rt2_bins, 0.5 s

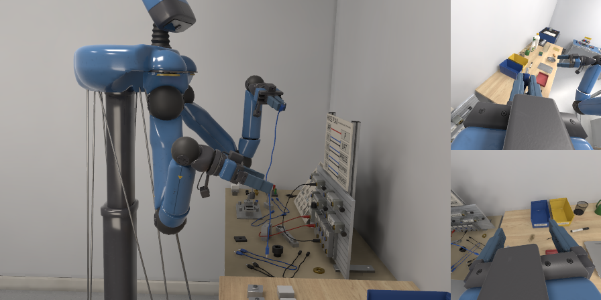R 377 -468 497, 92 13 -37, 14 -99 0, 94. L 464 -21 671, 37 -88 -31, -92 -39 0, 14. Base. Camera 282 -1645 785, -1 99 -17, 100 1 3

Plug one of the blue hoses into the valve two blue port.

0 128 128 128 128 128 128 0 128 147 128 128 128 128 255 128 128 128
